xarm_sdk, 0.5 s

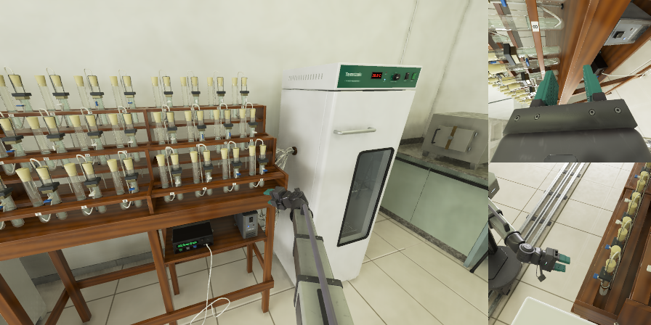R 785 -248 1156, 90 27 -36, -26 -35 -90, 44. Base. Head -19 22. Camera 43 140 1671, 88 -30 -37, -32 -95 0
arm.set_servo_cartesian([785.3, -247.9, 1156.4, -111.7, -14.2, -67.9])
arm.set_gripper_position(398)
base.move(0.0, 0.0, 0.0)
head.move(-18.9, 21.9)

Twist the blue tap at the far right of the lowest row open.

arm.set_servo_cartesian([815.7, -277.4, 1201.1, -96.8, -5.9, -82.7])
arm.set_gripper_position(289)
base.move(0.0, 0.3, 0.0)
